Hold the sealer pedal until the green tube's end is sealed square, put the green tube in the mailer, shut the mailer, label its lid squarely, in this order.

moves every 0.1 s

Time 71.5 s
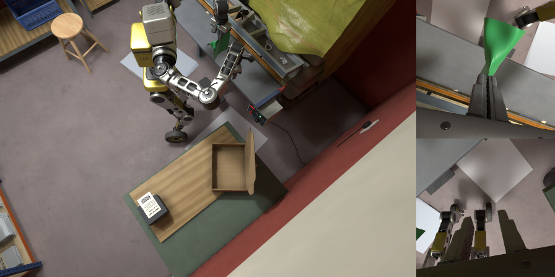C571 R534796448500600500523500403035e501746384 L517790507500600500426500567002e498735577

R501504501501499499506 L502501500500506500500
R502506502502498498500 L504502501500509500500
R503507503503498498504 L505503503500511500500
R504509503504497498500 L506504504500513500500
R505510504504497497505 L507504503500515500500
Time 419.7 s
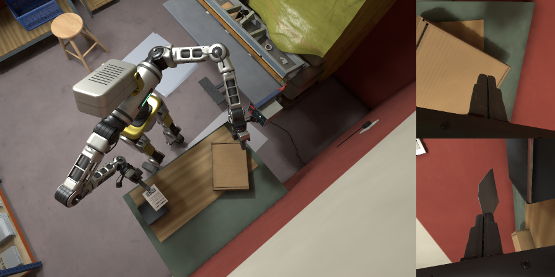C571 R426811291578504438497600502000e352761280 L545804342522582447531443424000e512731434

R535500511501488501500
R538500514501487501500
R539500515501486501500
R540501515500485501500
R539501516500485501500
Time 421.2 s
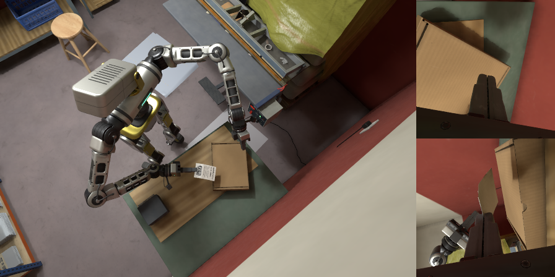C571 R486812317599509505491600500000e370784281 L545804342522582447531443424000e512731434

R537505513500494501500
R537505513500495501500e534515503
R537505513500495501500e538508500
R537504512500495500500e541501499
R536503512500495500500
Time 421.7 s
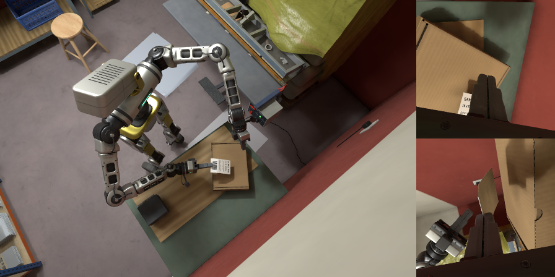C571 R504815323599509514490600500000e389790282 L545804342522582447531443424000e512731434

R532503511500496501500e534500503
R526503509500497501500e529497502
R519502506500497501500
R514502504
R507502502
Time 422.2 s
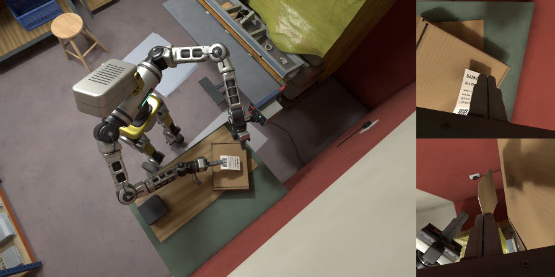C571 R517816328598511520489599499000e402790284 L545804342522582447531443424000e512731434

hold
R500500500
hold
R500500500
R500503499 L498501496
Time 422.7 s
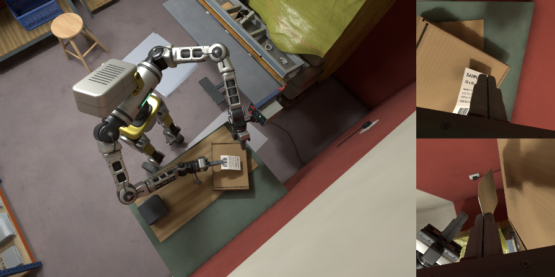C571 R518816328598511519489599499000e403790284 L545804342522582447531443424000e512731434

R500507497501500499500 L496502492
R500510497 L495503489501500500500
R499511498 L495505488
R500510499 L494509486501500501500
R501510500 L493514485501500501500
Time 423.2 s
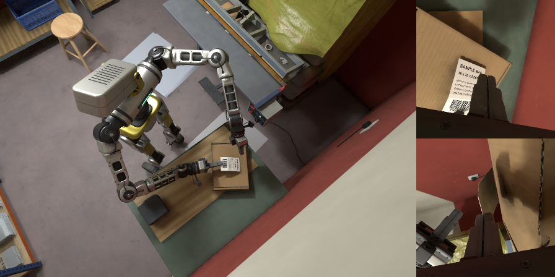C571 R518821327598510520490600500000e401795287 L542807336521583448531444423000e511732428

R501508500 L493517485501500501500
R500506500 L494518487501500500500
R499506500 L495519488501500500500
R498506500 L497519489
R498506500 L497519490501500501500
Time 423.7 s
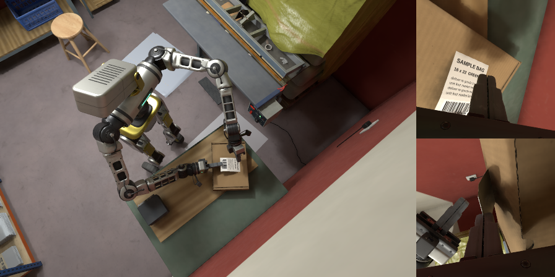C571 R517825327598510520490600500000e401797289 L539818328520584450531446422000e510738419

R499505500 L497517492
R499504500 L497514494
R499504500 L498511496
L499506498
hold
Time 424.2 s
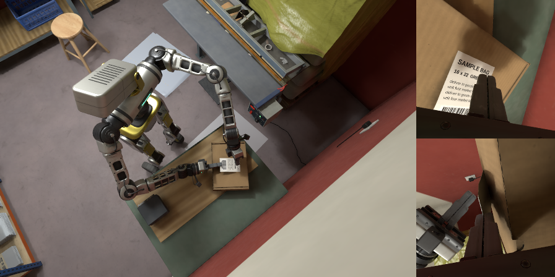C571 R517827327598510519490600500000e400798290 L538824326520584450532446422000e509743415

hold
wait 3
L501502500
L501505500
L501507500
L501507500
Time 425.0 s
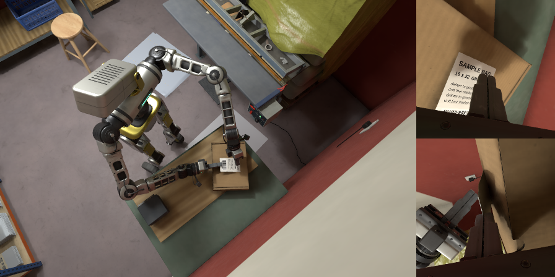C571 R517827327598510520490600500000e400798290 L538825326520584450532446422000e509745414

L500506499
L500506499
L500506499
L500505500
L500505500
